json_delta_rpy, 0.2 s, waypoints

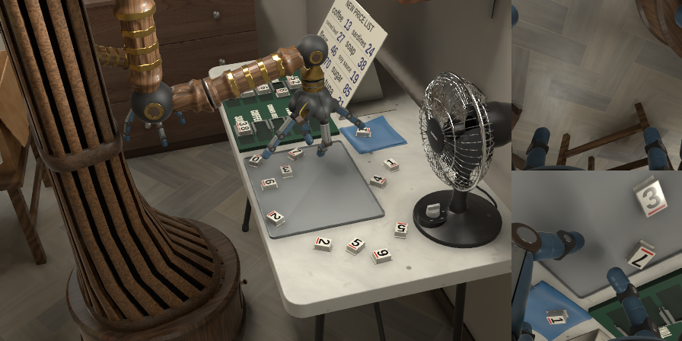R 462 -328 818, 0 0 -100, 5 100 0, 44, tips 0 -32 179, 146 0 158, 0 32 179, -146 0 157. L 198 419 567, 0 0 -100, 0 -100 0, 195, tips 0 110 179, 110 0 179, 0 -110 179, -110 0 179. Base. Camera -242 -1572 1774, 31 75 -58, 90 -44 -8

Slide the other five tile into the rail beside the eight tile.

{"right": {"position": {"x": -11.2, "y": -45.3, "z": -1.5}, "rotation": {"roll": 0.0, "pitch": 0.1, "yaw": -9.0}, "thumb": {"thumb_x": 0.0, "thumb_y": 0.5, "thumb_z": -0.3}, "index": {"index_x": -0.1, "index_y": 0.0, "index_z": 0.1}, "middle": {"middle_x": 0.2, "middle_y": 1.1, "middle_z": 0.2}, "ring": {"ring_x": -0.1, "ring_y": -0.1, "ring_z": -0.1}}, "left": {"position": {"x": 0.1, "y": 0.0, "z": 0.0}, "rotation": {"roll": 0.1, "pitch": 0.0, "yaw": 0.0}}, "base": {"forward": 0.0, "left": 0.1, "turn_left": 0.0}}
